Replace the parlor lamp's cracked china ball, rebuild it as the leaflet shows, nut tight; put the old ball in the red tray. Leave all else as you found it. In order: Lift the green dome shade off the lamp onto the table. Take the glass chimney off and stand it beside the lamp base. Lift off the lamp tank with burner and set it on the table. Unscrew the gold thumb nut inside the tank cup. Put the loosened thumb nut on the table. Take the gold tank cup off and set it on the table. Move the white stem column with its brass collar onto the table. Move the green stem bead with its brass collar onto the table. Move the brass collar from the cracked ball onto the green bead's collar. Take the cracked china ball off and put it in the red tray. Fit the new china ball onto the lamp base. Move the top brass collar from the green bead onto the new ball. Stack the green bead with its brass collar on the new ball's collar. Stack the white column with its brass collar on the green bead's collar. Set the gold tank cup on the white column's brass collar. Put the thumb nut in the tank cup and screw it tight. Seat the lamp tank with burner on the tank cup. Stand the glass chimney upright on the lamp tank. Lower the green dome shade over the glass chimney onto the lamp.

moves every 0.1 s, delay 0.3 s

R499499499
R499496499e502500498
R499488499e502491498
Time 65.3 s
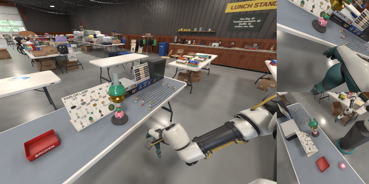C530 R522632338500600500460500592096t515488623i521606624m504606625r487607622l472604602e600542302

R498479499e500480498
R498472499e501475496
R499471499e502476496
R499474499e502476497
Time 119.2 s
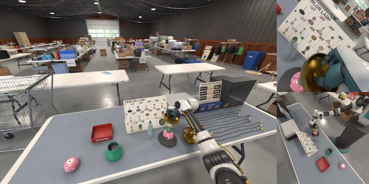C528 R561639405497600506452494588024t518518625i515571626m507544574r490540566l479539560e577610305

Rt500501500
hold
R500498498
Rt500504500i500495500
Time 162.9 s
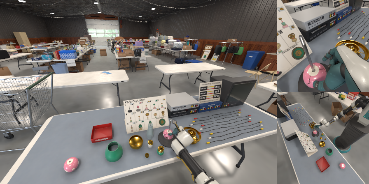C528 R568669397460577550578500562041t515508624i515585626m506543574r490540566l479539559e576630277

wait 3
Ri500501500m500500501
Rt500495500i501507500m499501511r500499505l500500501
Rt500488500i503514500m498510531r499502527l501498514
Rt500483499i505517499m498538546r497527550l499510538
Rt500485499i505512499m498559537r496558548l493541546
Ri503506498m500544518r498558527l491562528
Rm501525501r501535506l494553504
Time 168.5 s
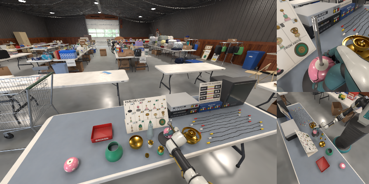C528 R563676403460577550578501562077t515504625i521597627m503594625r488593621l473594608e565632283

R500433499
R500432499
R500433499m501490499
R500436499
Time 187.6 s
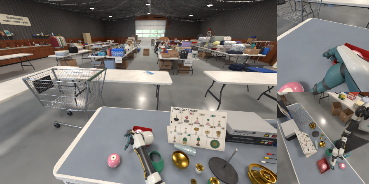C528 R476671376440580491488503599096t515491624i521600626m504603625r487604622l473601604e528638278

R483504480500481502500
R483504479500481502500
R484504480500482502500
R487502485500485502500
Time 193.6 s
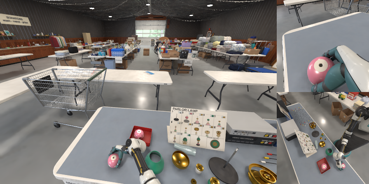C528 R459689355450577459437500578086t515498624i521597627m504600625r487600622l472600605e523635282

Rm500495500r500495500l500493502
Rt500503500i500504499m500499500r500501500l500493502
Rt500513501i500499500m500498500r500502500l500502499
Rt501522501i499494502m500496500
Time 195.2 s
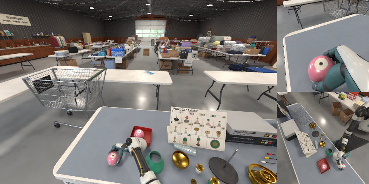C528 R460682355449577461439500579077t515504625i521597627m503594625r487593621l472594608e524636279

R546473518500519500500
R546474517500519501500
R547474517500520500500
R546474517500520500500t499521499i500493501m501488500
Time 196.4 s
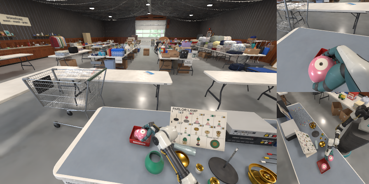C528 R510650377436577505508500600077t514504625i521596627m504595625r487592621l472594608e564636275

R545474518500520500500
R545474517500520500500
R545474517500520499500
R544474517500520499500
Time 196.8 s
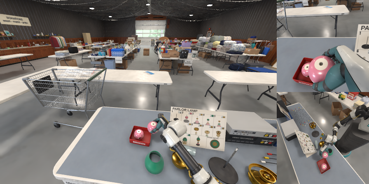C528 R528641385439576522534500594076t514504625i521596627m504594625r487592621l472594608e577629278

R543473518500520500500
R542474518500519500500
R540475517501518500500
R532480513501514499500
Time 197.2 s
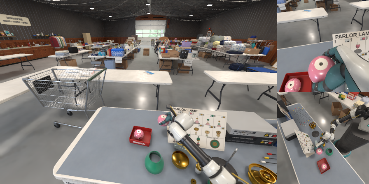C528 R547631392448577537558500582076t514504625i521596627m504594625r487592621l472594608e586620282

R522485508500510499500
R511491503
R504495501500502500500
R500498499
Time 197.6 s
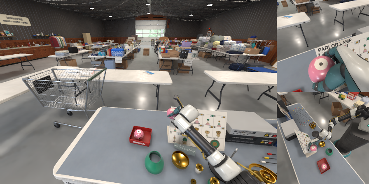C528 R563623400457576549575500566076t514504625i521596627m504594625r487592621l472594608e590613287

hold
hold
Rt502521499i499493501
hold
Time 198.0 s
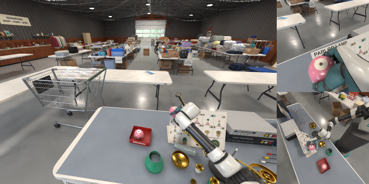C528 R566621401460576550578500562076t514504625i521596627m504594625r487592621l472594608e591612288

R498498499
hold
R498498499
hold
hold
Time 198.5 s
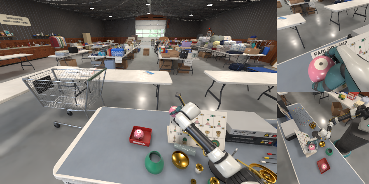C528 R566621401460577550578500562076t515504625i521596627m504594625r487592621l472594608e591612288

hold
B498499496
B492496484
Rt499521499 B483493467
B474490452
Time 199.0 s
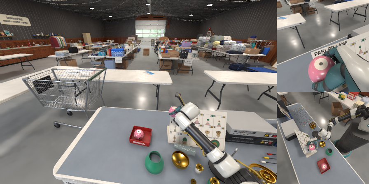C528 R566621401460577550578500562076t515504625i521596627m504594625r487592621l472594608e590613288

B467488441
B464487435
B465487435
B467488439
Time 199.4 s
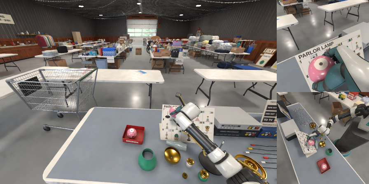C529 R567621400460577550578500562076t515504625i521596627m504594625r487592621l472594608e593612286

B472490448
B480493461
B489496478
hold
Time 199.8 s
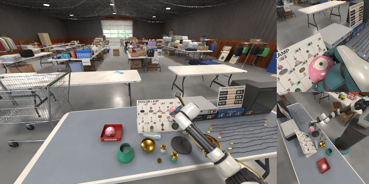C528 R565621401460576550578500562076t515504625i521596627m504594625r487592621l472594608e589613289

hold
hold
hold
hold
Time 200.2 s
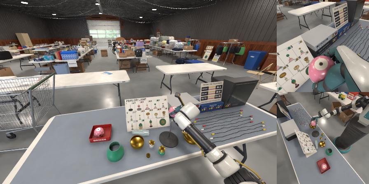C528 R565621401460576551578500562076t514504625i521596627m504594625r487592621l472594608e588613290

hold
hold
hold
hold
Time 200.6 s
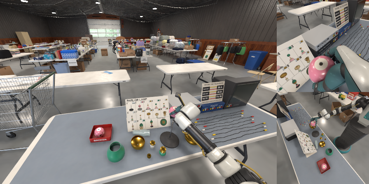C528 R566621401460577550578500562076t514504625i521596627m504594625r487592621l472594608e590613288

R499506500
R499514501500501500500
R499519500
R499516500
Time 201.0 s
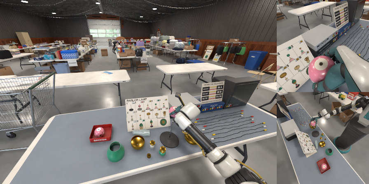C528 R566621401460577550578500562076t514504625i521596627m504594625r487592621l472594608e590613288

R499510499
R499503499
hold
hold
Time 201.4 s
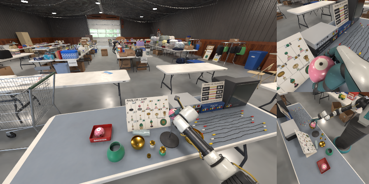C528 R566627401460577551579500562076t514504625i521596627m504594625r487592621l472594608e587616287

hold
hold
hold
R500497499
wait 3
R499498498501500500500
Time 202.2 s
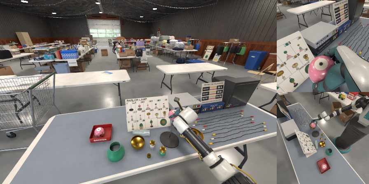C528 R566629401460577551579500562076t514504625i521596627m504594625r487592621l472594608e587617287

R500500497503500502500
R500501497503500503500
R499503498502500502500
R498503499
R499505499
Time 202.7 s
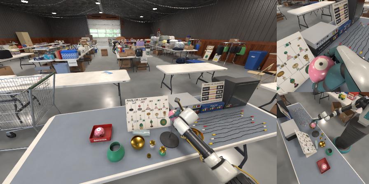C528 R566630401459575552579500562076t514504625i521596627m504594625r487592621l472594608e588617286

R499504499
R499502499
hold
hold
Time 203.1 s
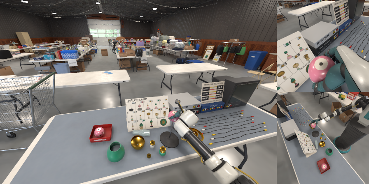C528 R566632401458574553579500561076t514504625i521596627m504594625r487592621l472594608e588617284

hold
R499506499
R499517499
R500529499
R500536499
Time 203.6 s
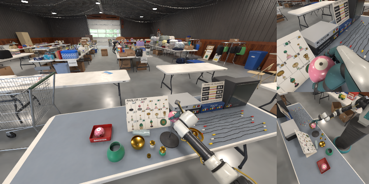C528 R566633401458574553579500561076t514504625i521596627m504594625r487592621l472594608e588618284

R499540499
R499541498
R499541498
R500541499
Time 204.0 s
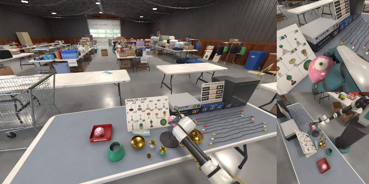C528 R566645401458574553579500562076t514504625i521596627m504594625r487592621l472594608e584622282

R499542499
R499541499
R499538499
R500534499
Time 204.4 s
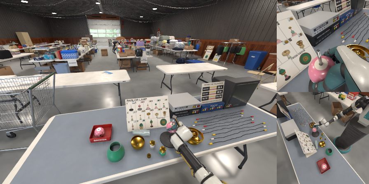C528 R566662401458574553579501562076t514504625i521596627m504594625r487592621l472594608e576628280

R500525499
R500516498
R499506499
hold
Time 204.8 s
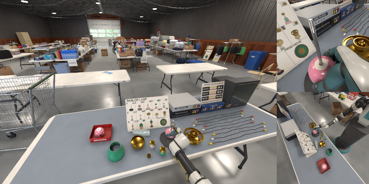C528 R566678401458574553579500562076t514504625i521596627m504594625r487592621l472594608e569632280

hold
hold
Rt500510500i500497501m501493500r500499500
R500497498t499500500i501500500m500499500r500500501
Rt500498500i500502500m500502500r500502500l500502499
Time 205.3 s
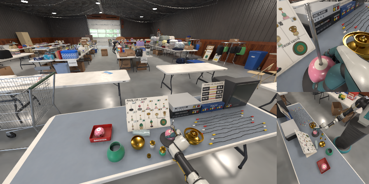C528 R566681401458574553579500562076t514504625i521596627m504594625r487592621l472594608e567632281

R501495497t500496500i500504499m500504500r500504500l500504498
R505489493t501487499i500505499m500511500r500514499l500510495
R509481487t501487499i500505499m500511500r500512500
R514473476500498500500i500504499m500506500r501508500l500506497
R515469466500496500500i500503499
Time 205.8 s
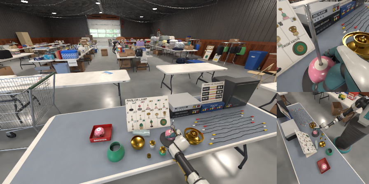C528 R566681401458574553579500561082t514501625i521599626m504597625r487594622l472595607e567632280

R510474458500493499500
R500483456499491499500
R483495459499490499500i500501500
R467504464499490499500
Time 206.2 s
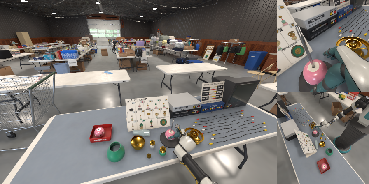C528 R571672393457574552578500563096t515489623i521605625m504607626r487607622l472604602e581629272

R458510468499490499500
R457512471498490499500
R465510477499492499500
R475507484499494500500
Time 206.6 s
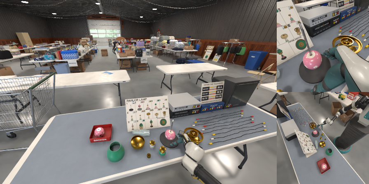C528 R568669379453575547571499571096t515488623i521605624m504606626r488607622l472604602e592623260

R486503492
hold
hold
hold
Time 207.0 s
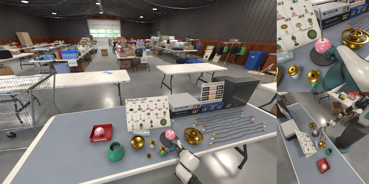C528 R552673368449576540562500579096t515488623i521605624m504606626r488607622l472604602e586629252

hold
hold
R499499500
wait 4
R498499500
hold
R499499500
hold
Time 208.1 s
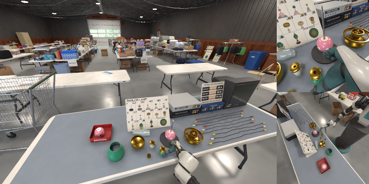C528 R551674367448576539561500580096t515488623i521605624m504606626r488607622l472604602e586629252

Ri499500500m500486500r500494501l500499500
Ri496500500m501460489r500467498l501482507
Ri495500500m502444466r501439474l505452500
Ri496500500m502456453r502446453l507438475
Rm502479463r500472451l504458455
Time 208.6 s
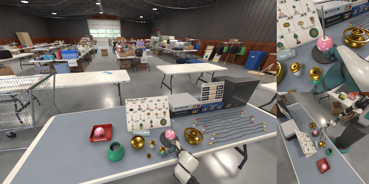C528 R551674367448576539561500580096t515488623i521606624m504603626r488605622l472604603e585629252

Ri499500500r500495472l501485462
Rm500499494r501499493l500499481
Rr501500498l501500496
Rr501500498l501500498
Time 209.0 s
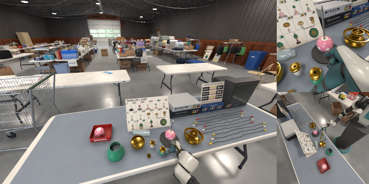C528 R551674367448576539561500580072t515488623i516605624m506544580r489541578l478539581e585629252

R498501501t500515501i500490501r500500496l501501497
R495506503t500516501i500489501
R492513506500500499500t500514501i500486501
R490518509t500501500i500497500
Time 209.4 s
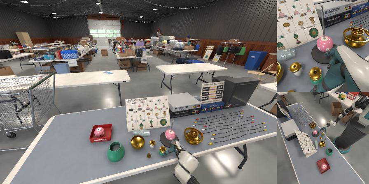C528 R551674367448576539561500580071t515488623i515605624m506543574r490541569l478538563e585629252

R489520509t500509500i500489501m500500499r500500499l500500499
R490517508t500504500i500495500m501500500r500500501l500499500
R493511505r500500501l500499500
R496504503t500505500i500495500m500500499r501500500l501500500
